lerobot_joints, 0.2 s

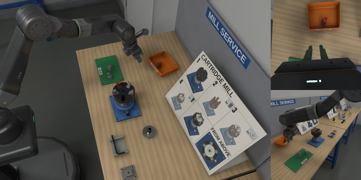R joints -16 51 56 -2 55 5, 755 130 90, 31 6 -95, 21 -98 0, 25. Torso joints 424. Camera 462 -712 1025, 19 56 -80, 95 -32 0
{"j1.pos": -16.3, "j2.pos": 50.9, "j3.pos": 56.2, "j4.pos": -1.7, "j5.pos": 54.6, "j6.pos": 4.9, "grip.pos": 23, "t1.pos": 424.1}

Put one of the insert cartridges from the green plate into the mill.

{"j1.pos": -18.4, "j2.pos": 46.4, "j3.pos": 62.2, "j4.pos": 0.0, "j5.pos": 60.3, "j6.pos": -0.5, "grip.pos": 22, "t1.pos": 424.0}
